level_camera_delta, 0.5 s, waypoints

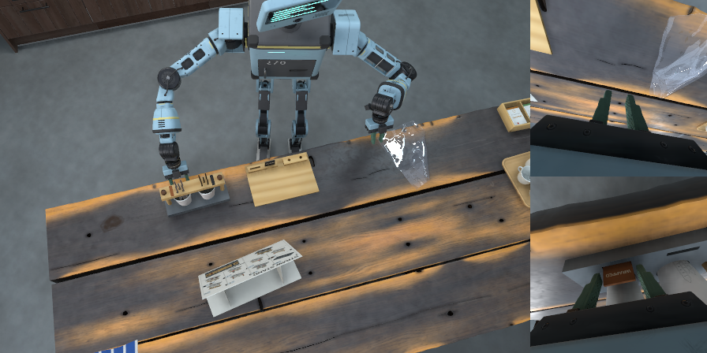R -395 1930 793, 16 85 -50, 96 0 29, 61. L 503 1738 938, 9 94 -33, 97 0 25, 26. Base. Camera 2741, 0 92 40, 100 0 0

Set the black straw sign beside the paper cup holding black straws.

R497483511500500500500 L500500500 B500500500
